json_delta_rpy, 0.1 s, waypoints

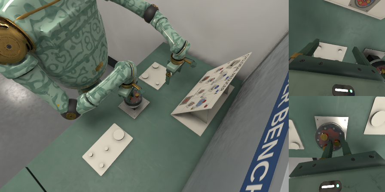R 332 -45 113, 0 0 -100, 0 -100 0, 27. L 493 186 112, 0 0 -100, -27 -96 0, 108. Base. Camera 582 -405 806, -22 49 -84, 91 41 -1

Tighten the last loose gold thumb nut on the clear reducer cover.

{"right": {"position": {"x": 0.0, "y": 0.0, "z": 15.0}, "rotation": {"roll": 0.0, "pitch": 0.1, "yaw": 10.6}}, "left": {"position": {"x": -0.2, "y": 0.0, "z": 0.4}, "rotation": {"roll": 0.0, "pitch": 0.0, "yaw": 0.9}}, "base": {"forward": 0.3, "left": 0.0, "turn_left": 0.0}}
